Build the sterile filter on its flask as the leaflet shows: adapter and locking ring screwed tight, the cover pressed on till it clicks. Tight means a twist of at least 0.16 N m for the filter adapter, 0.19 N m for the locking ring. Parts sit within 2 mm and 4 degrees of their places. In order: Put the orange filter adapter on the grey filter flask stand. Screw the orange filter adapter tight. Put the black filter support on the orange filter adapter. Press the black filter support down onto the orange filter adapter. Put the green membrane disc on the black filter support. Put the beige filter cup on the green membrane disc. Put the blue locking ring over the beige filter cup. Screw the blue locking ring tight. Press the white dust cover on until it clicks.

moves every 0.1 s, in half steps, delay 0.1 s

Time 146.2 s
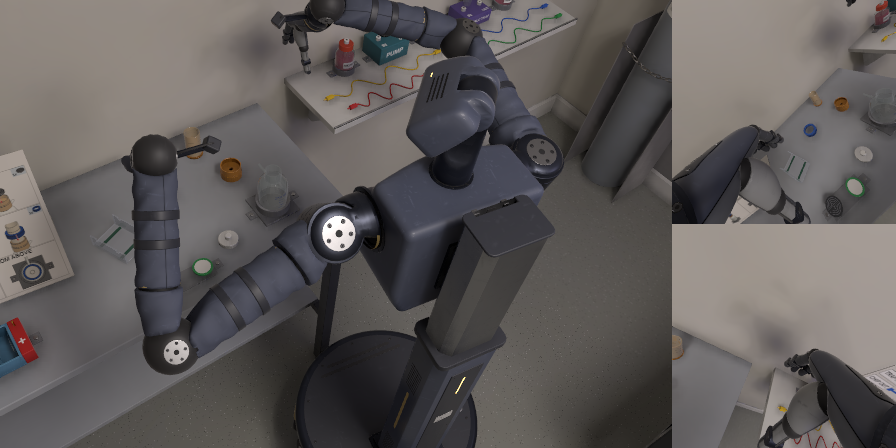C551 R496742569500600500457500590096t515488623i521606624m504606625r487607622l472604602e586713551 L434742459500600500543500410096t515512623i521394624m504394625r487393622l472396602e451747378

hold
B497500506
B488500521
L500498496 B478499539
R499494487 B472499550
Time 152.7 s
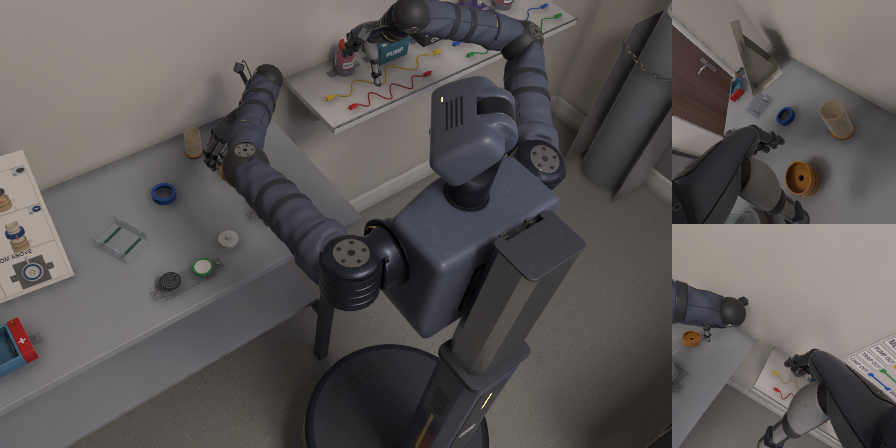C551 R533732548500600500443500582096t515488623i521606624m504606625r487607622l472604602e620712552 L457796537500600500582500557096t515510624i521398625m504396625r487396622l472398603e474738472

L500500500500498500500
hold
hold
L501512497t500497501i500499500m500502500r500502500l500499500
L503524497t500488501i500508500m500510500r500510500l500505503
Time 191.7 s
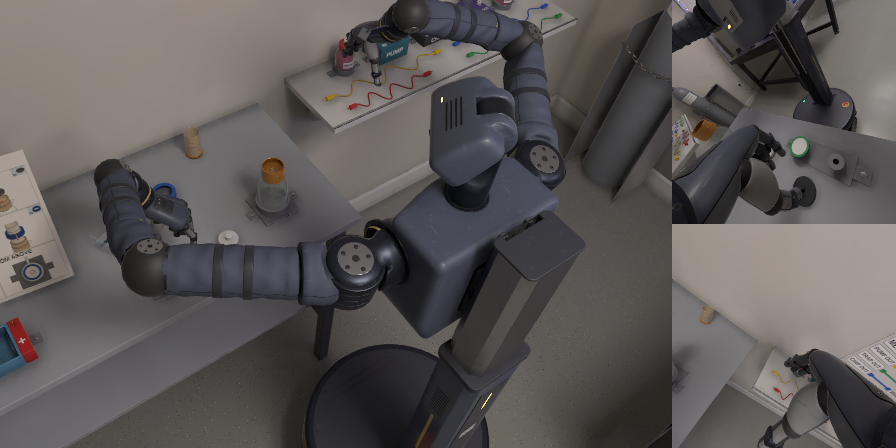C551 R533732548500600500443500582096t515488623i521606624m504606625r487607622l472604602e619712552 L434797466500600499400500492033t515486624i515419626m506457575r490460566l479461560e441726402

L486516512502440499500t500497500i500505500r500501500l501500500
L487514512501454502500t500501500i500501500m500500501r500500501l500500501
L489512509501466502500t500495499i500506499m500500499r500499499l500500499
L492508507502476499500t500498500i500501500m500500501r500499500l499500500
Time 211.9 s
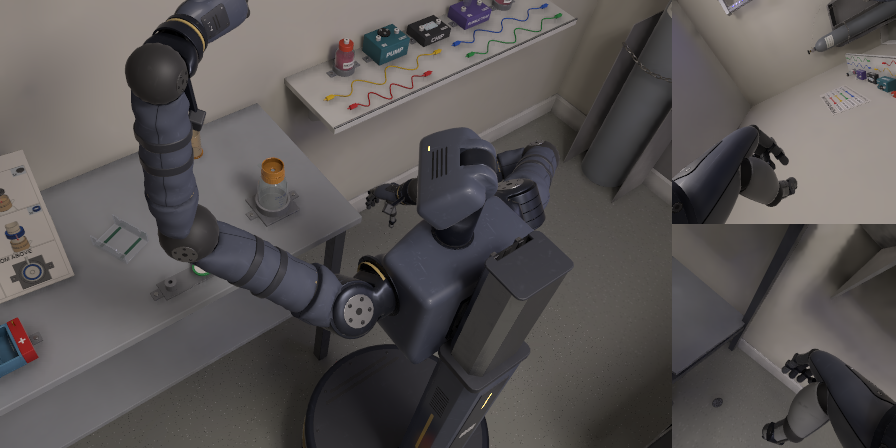C551 R562870553500600500436500576075t515501625i521592626m504592625r488592622l473592608e653788538 L465637464470514594408523467009t515471625i515436625m507457574r490460566l479461560e457709408

R500540500e500542500 L500540500e500540500
R500540500e500542500 L502540499e500540500
R500540500e500540500 L502540499e503540501
R500542500e500542500 L500542500e500542500
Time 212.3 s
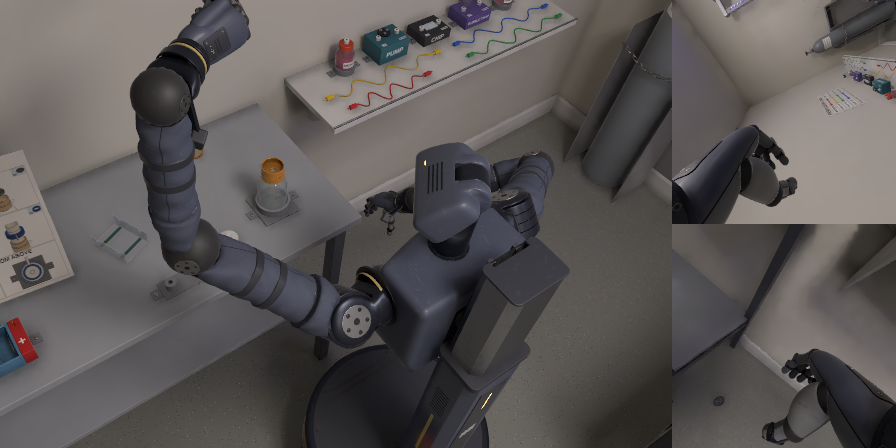C551 R562879553500600500436500576075t515501625i521592626m504592625r488592622l473592608e653798538 L465645464470514594408523467009t515471625i515436625m507457574r490460566l479461560e457718408

R502542499e500542500 L500540500e500540500
R500540500e500540500 L500540500e500540500
R500538500e500540500 L500540500e500540500
R500538500e500540500 L500540500e500540500
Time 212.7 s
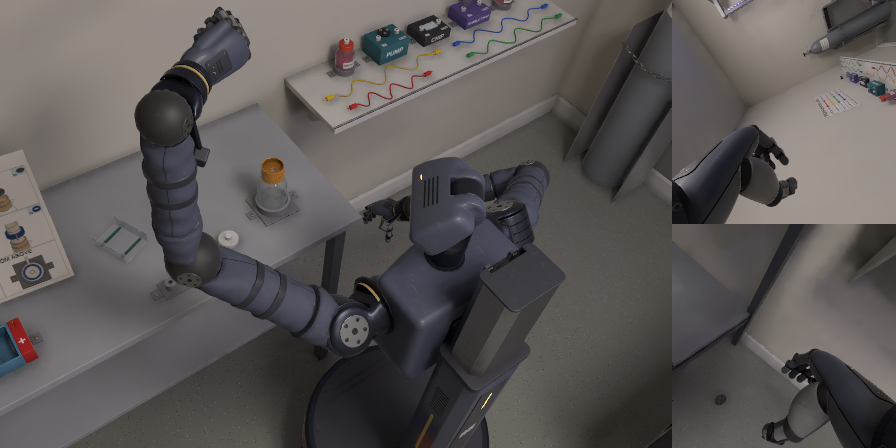C551 R562888553500600500436500576075t515501625i521592626m504592625r488592622l473592608e653806538 L465654464470514594408523467009t515471625i515436625m507457574r490460566l479461560e457727408

R500538500e500540500 L500538500e503538501
R500542500e498542501 L500542500e500542500
R500542500e500542500 L502542499e500542500
R500544500e500544500 L500544500e500542500
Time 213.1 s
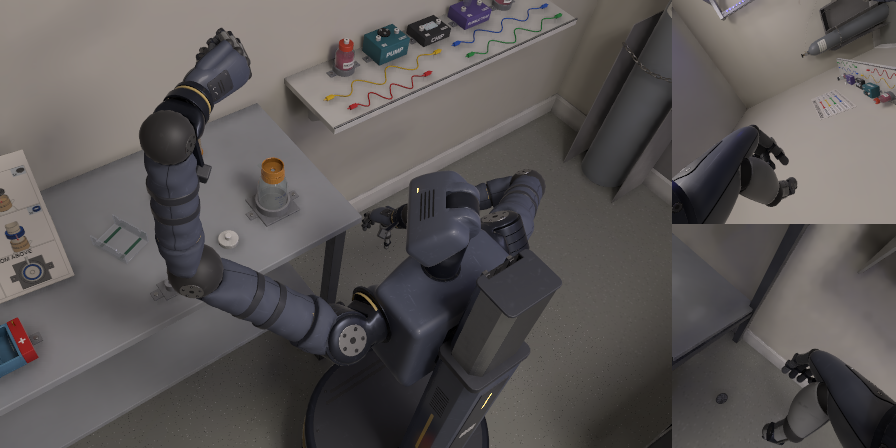C551 R562897553500600500436500576075t515501625i521592626m504592625r488592622l473592608e653815538 L465664464470514594408523467009t515471625i515436625m507457574r490460566l479461560e457735408

R500544500e500544500 L500544500e500544500
R500542500e500544500 L500542500e500542500
R499542498e500542500 L500540500e500540500
R501540497e500540500 L500538500e500538500
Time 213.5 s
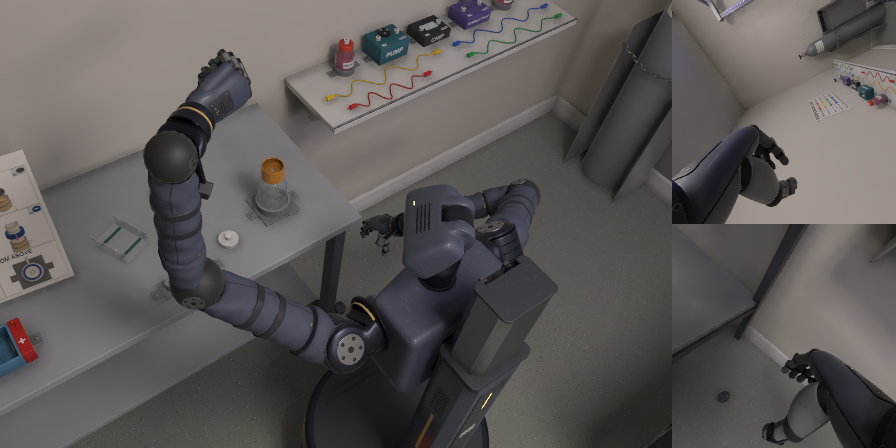C551 R562906553500600500436500576075t515501625i521592626m504592625r488592622l473592608e653825538 L465673464470514594408523467009t515471625i515436625m507457574r490460566l479461560e457745408

R500538500e500538500 L500538500e502538499
R501540502e500540500 L500542500e500542500
R500542500e500542500 L502542499e500542500
R500542500e500542500 L500540500e500540500
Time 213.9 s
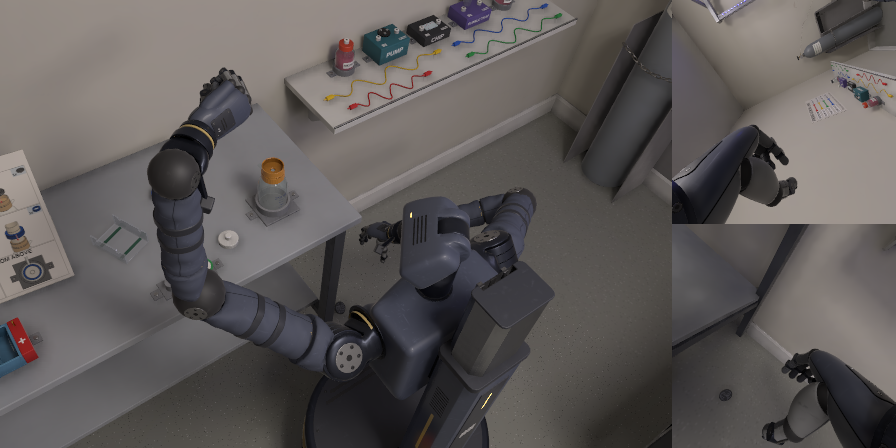C551 R562915553500600500436500576075t515501625i521592626m504592625r488592622l473592608e653834538 L465682464470514594408523467009t515471625i515436625m507457574r490460566l479461560e457754408

R500538500e500540500 L500538500e503538501
R500542500e500542500 L500542500e500542500
R500542500e500542500 L499542498e500542500
R500542500e500542500 L499542498e500542500
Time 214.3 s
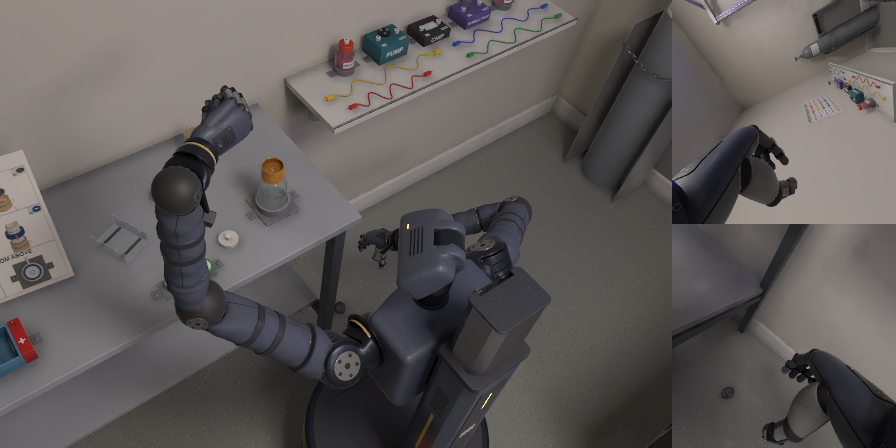C551 R562924553500600500436500576075t515501625i521592626m504592625r488592622l473592608e653843538 L465691464470514594408523467009t515471625i515436625m507457574r490460566l479461560e457763408

R500540500e500542500 L502542499e500542500
R500540500e500542500 L502542499e500542500
R500538500e500540500 L500538500e503538501
R500534500e501538502 L500534500e505534502
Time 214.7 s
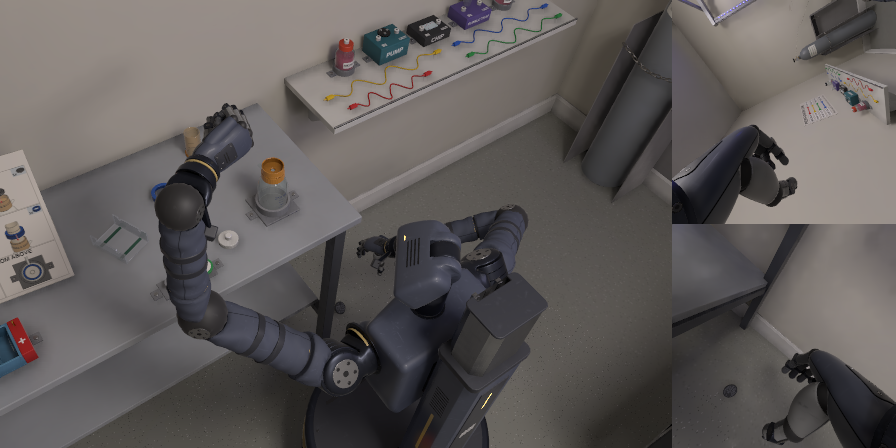C551 R562933553500600500436500576075t515501625i521592626m504592625r488592622l473592608e653852538 L465700464470514594408523467009t515471625i515436625m507457574r490460566l479461560e457772408

R500530500e503534501 L500528500e510528503
R502524499e503526501 L500522500e507522501
R500516500e500516500 L501516502e502516499
R500508500e500510500 L500510500e497510499
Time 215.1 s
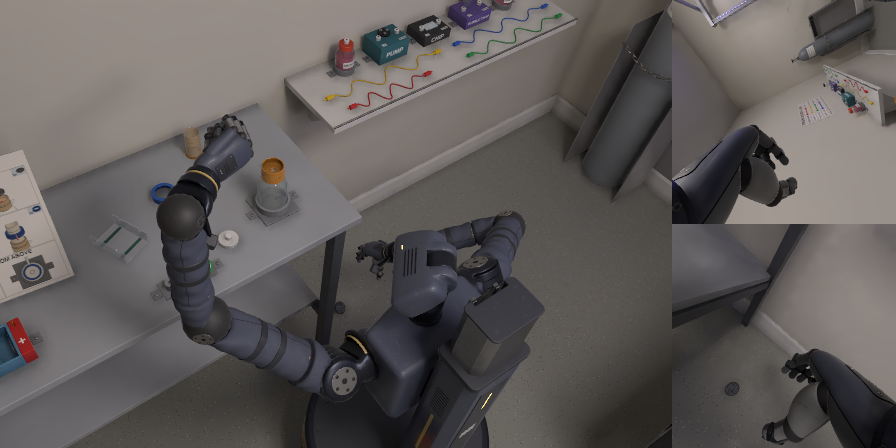C551 R563939553500600500436500577075t515501625i521592626m504592625r488592622l473592608e654859538 L465705464470514594408523467009t515471625i515436625m507457574r490460566l479461560e459778409

hold
hold
hold
R500504500 L502504499
R500514500e498514501 L500514500e500514500
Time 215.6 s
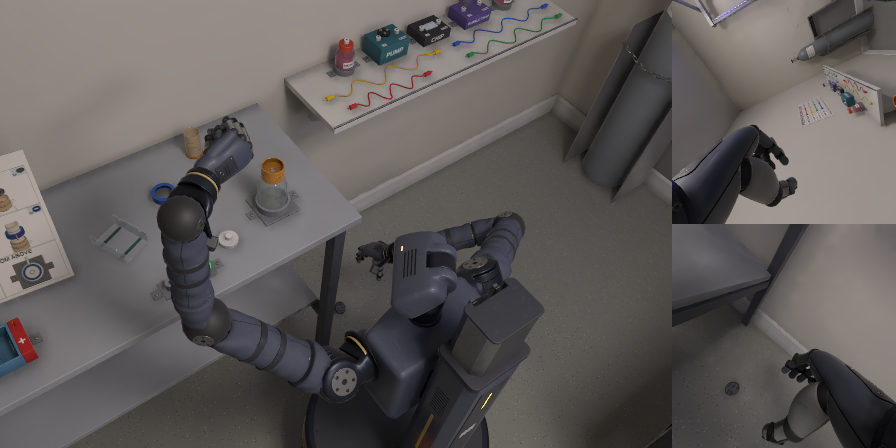C551 R563940553500600500436500576075t515501625i521592626m504592625r488592622l473592608e654860538 L465706464470514594408523467009t515471625i515436625m507457574r490460566l479461560e459779408

R500528500e498530501 L500528500e501528502
R500542500e498542501 L501542502e498542501
R500552500e497548499 L501552502e493552499
R500554500e497548499 L500554500e492554497
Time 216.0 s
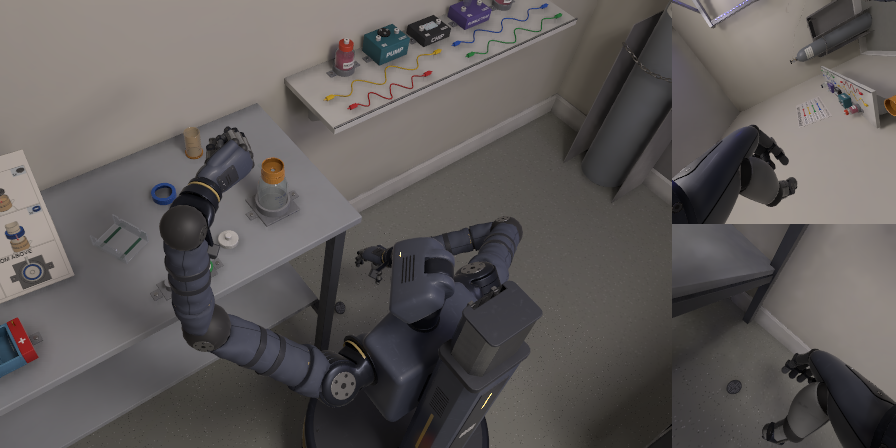C551 R562947553500600500436500576075t515501625i521592626m504592625r488592622l473592608e653866538 L465713464470514594408523467009t515471625i515436625m507457574r490460566l479461560e458785408

R500548500e498544501 L497548499e496548500
R500540500e500542500 L499540498e500540500
R500538500e500540500 L500538500e503538501
R500538500e500540500 L502538499e503536501
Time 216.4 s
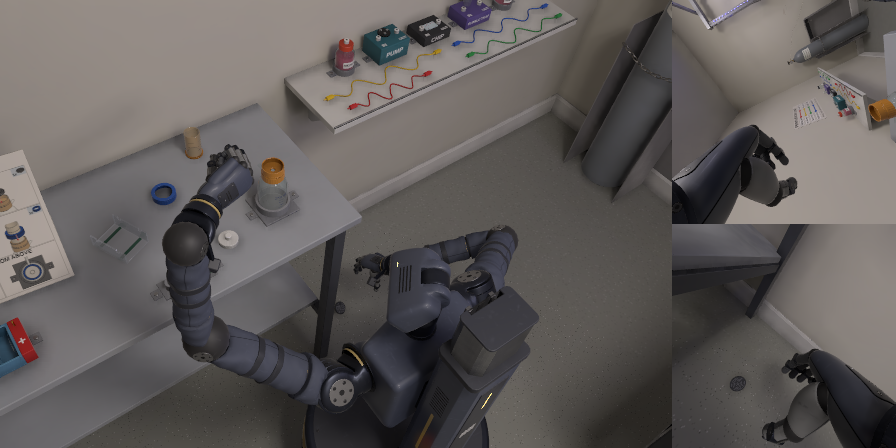C551 R562957553500600500436500576075t515501625i521592626m504592625r488592622l473592608e653876538 L465724464470514594408523467009t515471625i515436625m507457574r490460566l479461560e457796408

R500530500e503536501 L502530499e509530501
R500516500e503522501 L500514500e509514501
hold
L502500499
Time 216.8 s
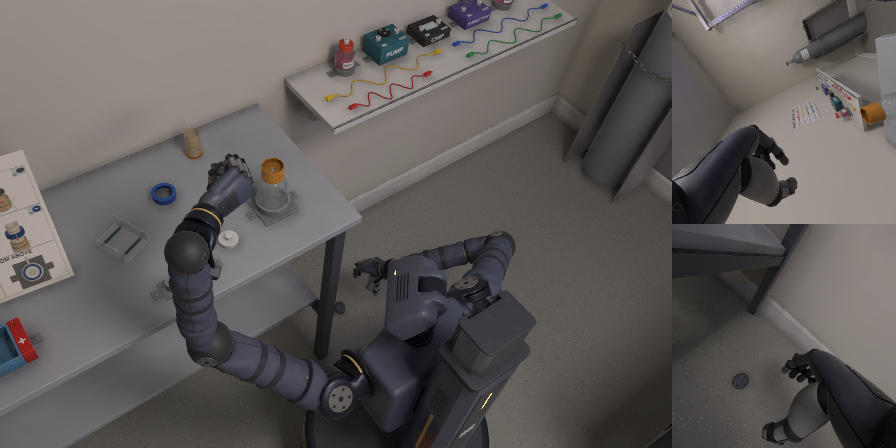C551 R562962553500600500436500576075t515501625i521592626m504592625r488592622l473592608e653883538 L465729464470514594408523468009t515471625i515436625m507457574r490460566l479461560e459802408

hold
hold
R505500517
R509502533500504500500
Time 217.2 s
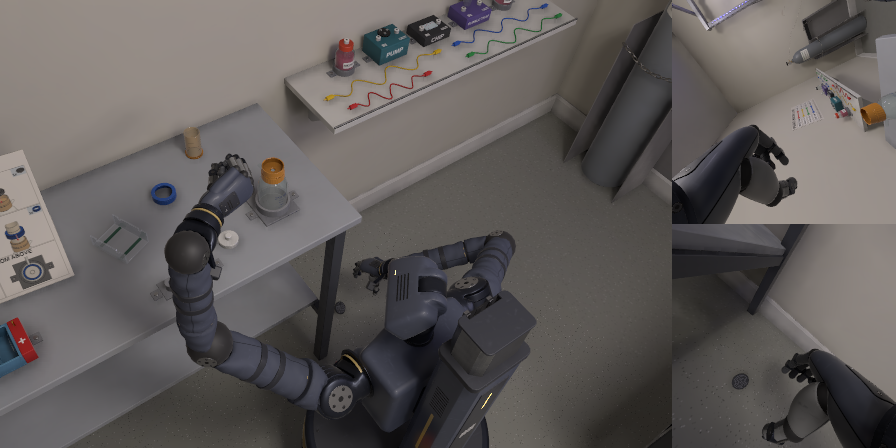C551 R562962553500600500435500576075t515501625i521592626m504592625r488592622l473592608e653883538 L465729464470514594408523467009t515471625i515436625m507457574r490460566l479461560e458802408

R512506545500530500500
R512510545500558500500
R513514538501576497500
R513516531501588493500
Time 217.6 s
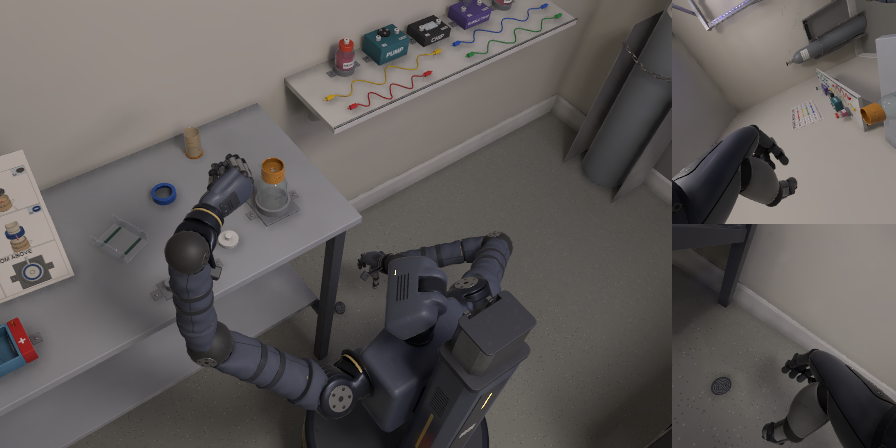C551 R565964563500600500460500592075t515501625i521592626m504592625r488592622l473592608e652884539 L465729464470514594408523467009t515471625i515436625m507457574r490460566l479461560e458802408

R510522524503592490500
R508526514499594487500e414548505
R505530502497594486500e400526515
R501528497497594486500e393500524
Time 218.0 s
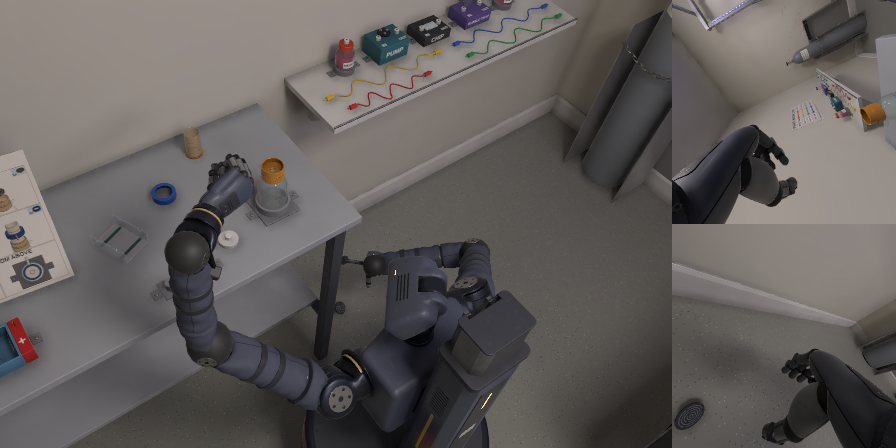C551 R568969567506600497528502596075t515501625i521592626m504592625r488592622l473592608e637895539 L465729464470514594408523467009t515471625i515436625m507457574r490460566l479461560e458802408

R500524496494594485500e394490522
R498522496490594487500e404494509
R497522493487594490500e419510492
R496522491486594493500
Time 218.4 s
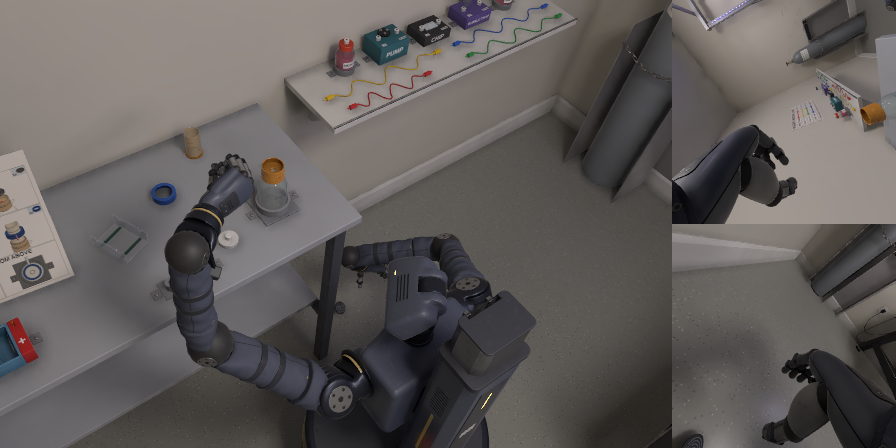C551 R568975566509599485584501555075t515501625i521592626m504592625r488592622l473592608e616895543 L465729464470514594408523467009t515471625i515436625m507457574r490460566l479461560e459802408

R497522488485592495500
R497522488484592498500
R497522488485592500500
R497522486484592504500
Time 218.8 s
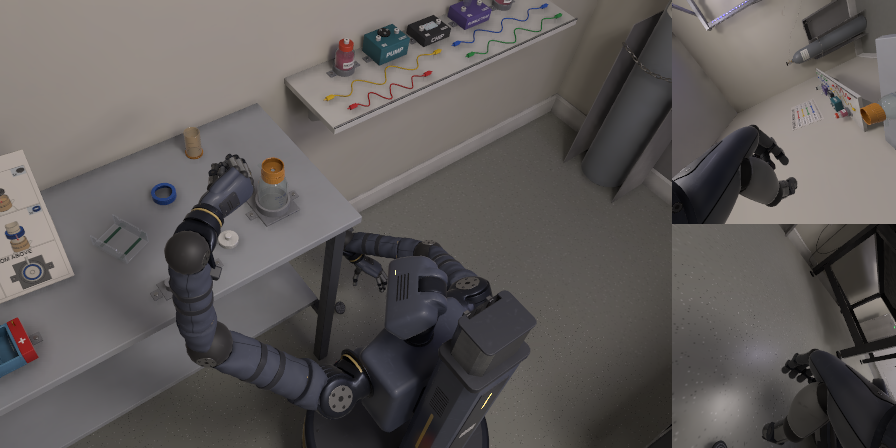C551 R566979563496596472599501487075t515501625i521592626m504592625r488592622l473592608e603899539 L465729464470514594408523467009t515471625i515436625m507457574r490460566l479461560e458802408

R497522486485592506500
R497520486487592510500
R495520483487592512500
R495522483491592515500
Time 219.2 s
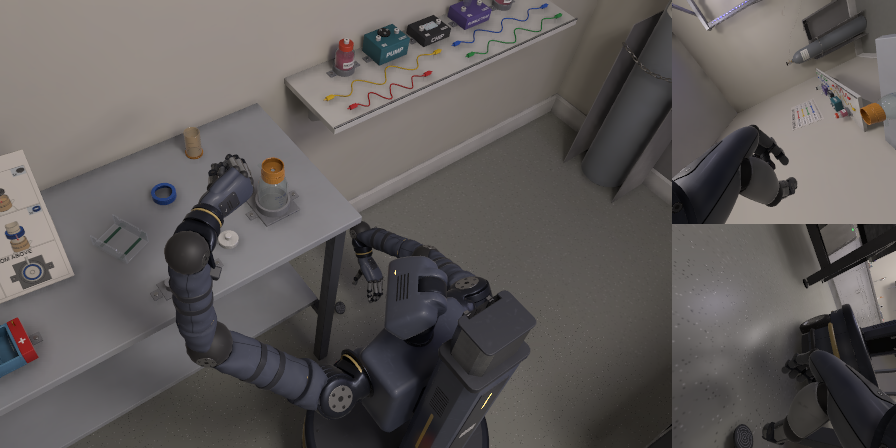C551 R564984559470592473567500426075t515501625i521592626m504592625r488592622l473592608e601902536 L465729464470514594408523467009t515471625i515436625m507457574r490460566l479461560e458802408

R492524481493592516500
R490524480496590517500e618550451
R485524478499590520500e615552433
R482524477502586521500
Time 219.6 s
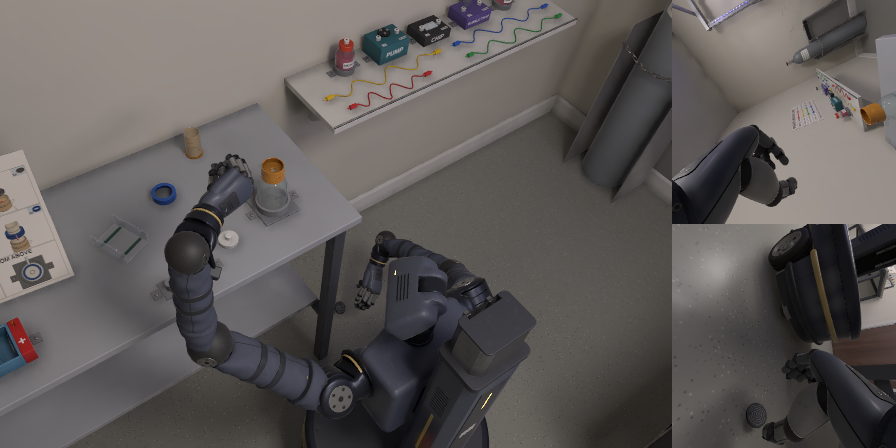C551 R561989556450586498504500400075t515501625i521592626m504592625r488592622l473592608e622911530 L465729464470514594408523468009t515471625i515436625m507457574r490460566l479461560e459802408

R479524480506576519500
R476528484507562517500
R473530487507536512500
R470532491506512508500
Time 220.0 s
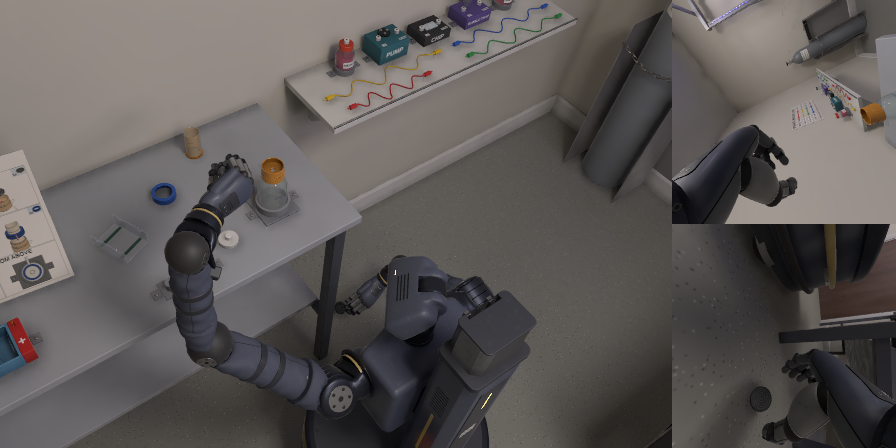C551 R556995553446580528453499412075t515501625i521592626m504592625r488592622l473592608e639919515 L465729464470514594408523467009t515471625i515436625m507457574r490460566l479461560e458802408

R475526497
R483518501
R490510502
R494506500
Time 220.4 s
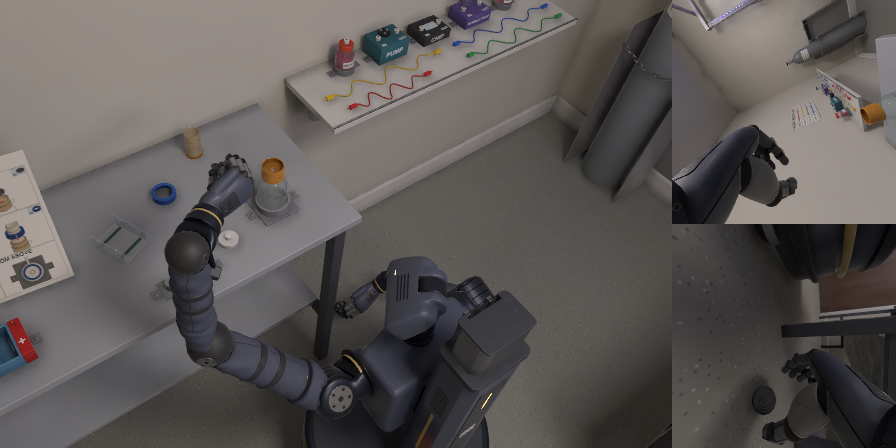C551 R552999553445578530451500413075t515501625i521592626m504592625r488592622l473592608e635922512 L465729464470514594408523467009t515471625i515436625m507457574r490460566l479461560e458802408

hold
hold
R498500501
hold
hold
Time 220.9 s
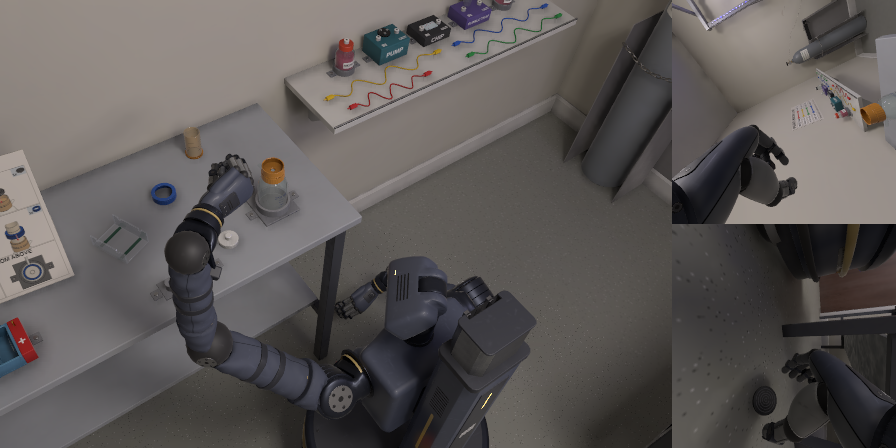C551 R551999553445578530452500412075t515501625i521592626m504592625r488592622l473592608e633922512 L465729464470514594408523467009t515471625i515436625m507457574r490460566l479461560e458802408

hold
R496508502t500507500i500496500m500495500r500496500l500495501
R493518505t500509500
R486528508t500503500i500496500m500495500r500496500l500495501
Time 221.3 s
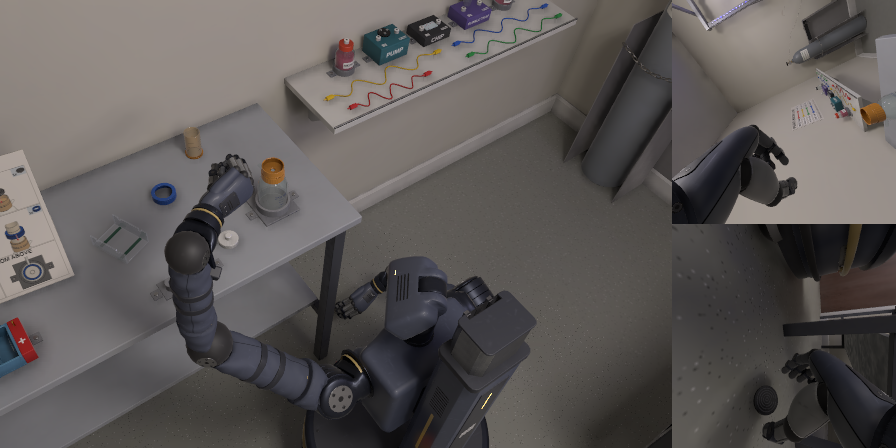C551 R550999553445578530452500412070t515504625i521590626m504590626r488590622l473589609e633923512 L465729464470514594408523467009t515471625i515436625m507457574r490460566l479461560e458802408

R483534511t500503500i500496500m500495500r500496500l499500499
R482530509t500502500i500496500r500496500l499502499
R486524508499502498500t500499500i500501500m500500499l499503498
R490518506t500505500i500498500m500499500r500498500l499503498
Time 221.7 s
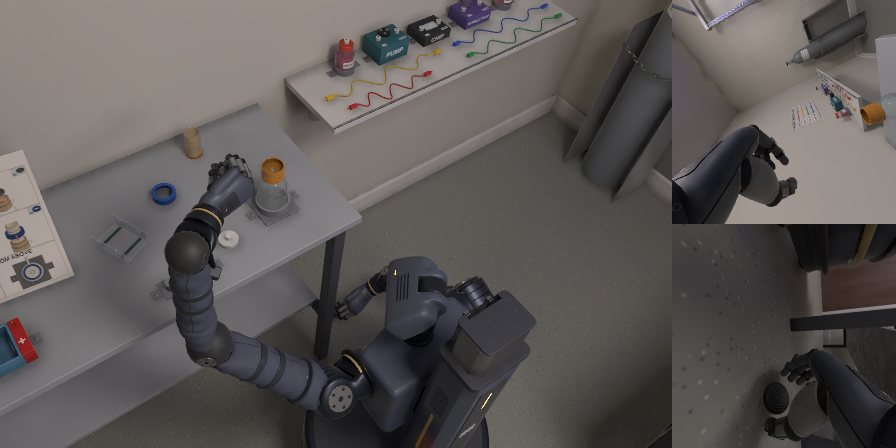C551 R547999555445578530452500412060t515509625i521585626m504584626r488585622l473583611e623923514 L465729464470514594408523467009t515471625i515436625m507457574r490460566l479461560e458802408

R492512506t500501500l499505498
Rt500503500m500498500l499503498 L500500500
Rt501508500i500495500m500497500l499503498
R500502500t500499500i500499500m500499500l499503498
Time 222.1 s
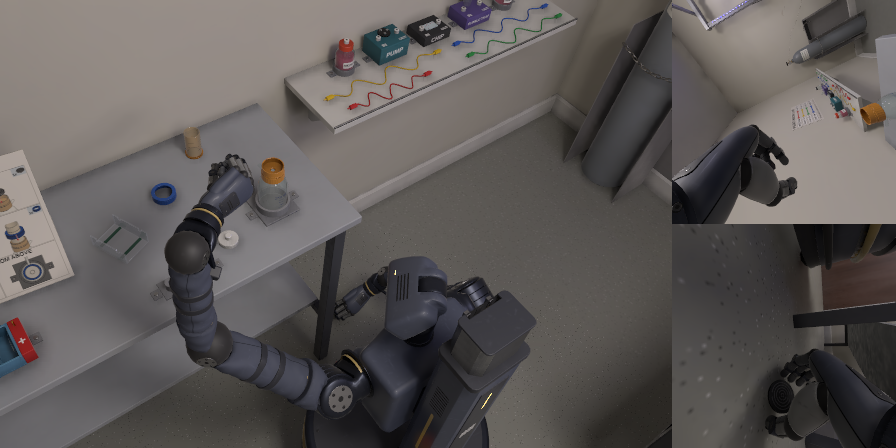C551 R545999556445578530451500413057t515511625i521584626m504583625r488584622l473583611e617923515 L465729464470514594408523467009t515471625i515436625m507457574r490460566l479461560e458802408

R500502500m500501500l499503498
Ri500502500l499504498
Rm500501500l499503498
Rt500504500i500496500m500495500r500496500l499504498
Rt500512500i500488500m500488500r500488500l499496498
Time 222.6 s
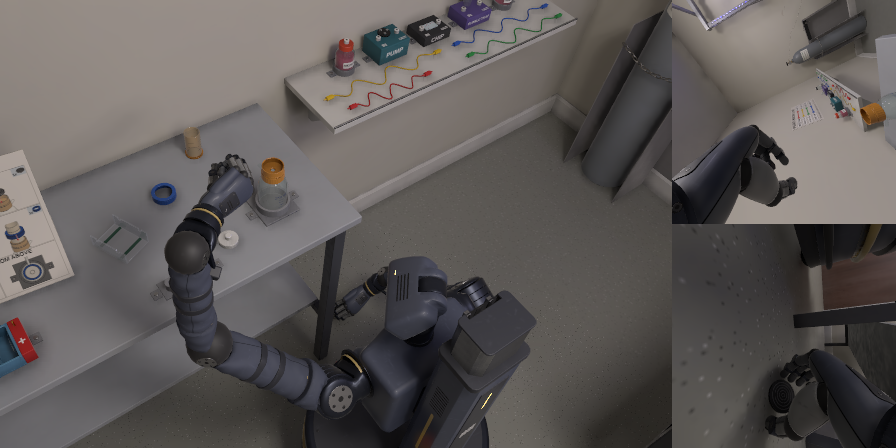C551 R545999556445578531451500413058t515510625i521583626m504584625r488584622l473582611e617923515 L465729464470514594408523467009t515471625i515436625m507457574r490460566l479461560e458802408

Rm500488500r500488500
Rt500511500i500493500m500493500r500490500
Rt500501500i500499500m500500499r500494500l500493499
Rt500506498i500495499m500498499r500497500
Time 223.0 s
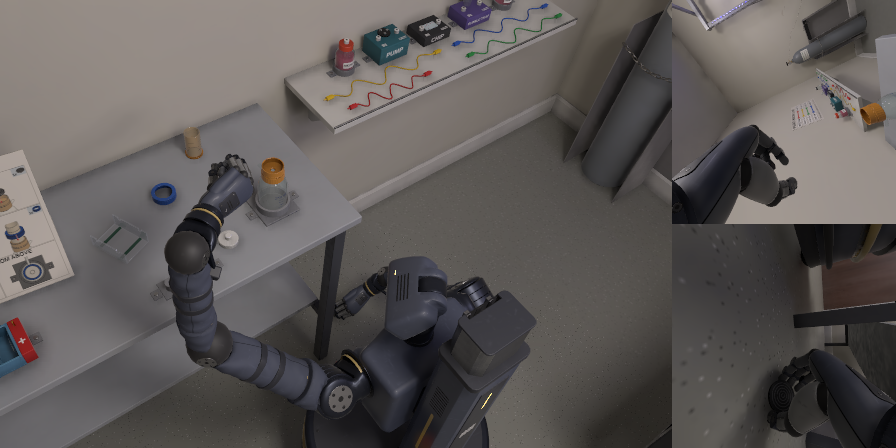C551 R545999556445578531451500413039t515519625i521573626m504573626r488572622l472578609e617923515 L465729464470514594408523467009t515471625i515436625m507457574r490460566l479461560e458802408

Rt501509497i500492498m500496499
Rt501511498i500491499m500495500l500498500
Ri500495499
Rt499496502i500503501m500500501
